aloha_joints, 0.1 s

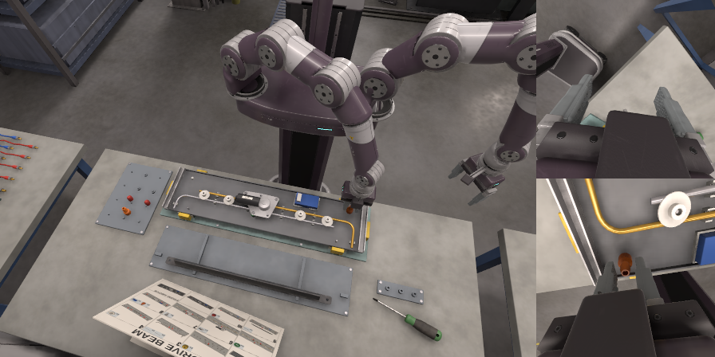R joints -63 55 30 67 0 27 63, 264 211 73, 0 -1 -100, 0 -100 1, 29. L joints 72 36 22 105 -1 17 51, 168 531 161, -1 -1 -100, 84 54 -1, 90. Torso joints 887. Base. Camera 745 62 1015, -48 -14 -87, -23 97 -2
[1.263, 0.634, 0.380, 1.837, -0.009, 0.301, 0.888, 0.96, -1.098, 0.960, 0.532, 1.171, -0.006, 0.480, 1.105, 0.31, 0.887, 0.000, 0.000, 0.000]

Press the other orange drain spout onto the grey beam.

[1.262, 0.632, 0.380, 1.839, -0.009, 0.300, 0.889, 0.96, -1.059, 0.811, 0.570, 1.296, -0.006, 0.470, 1.065, 0.34, 0.887, 0.000, 0.000, 0.000]
